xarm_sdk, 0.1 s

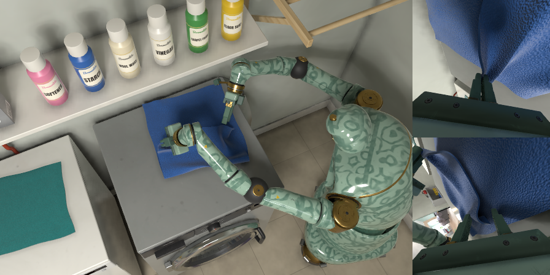R 693 0 890, 1 75 -66, -1 -66 -75, 46. L 879 193 915, 63 0 -78, -57 68 -46, 4. Camera 458 750 2305, 18 -41 -90, -93 -36 -2
right.set_servo_cartesian([692.6, -0.4, 890.0, -131.5, 0.1, -0.5])
right.set_gripper_position(355)
left.set_servo_cartesian([878.9, 193.0, 915.3, -149.5, 25.1, -126.0])
left.set_gripper_position(30)

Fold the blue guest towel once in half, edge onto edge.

right.set_servo_cartesian([693.8, 13.5, 885.4, -131.6, 0.1, 0.3])
left.set_servo_cartesian([879.0, 193.0, 915.3, -149.4, 25.1, -126.1])
left.set_gripper_position(0)
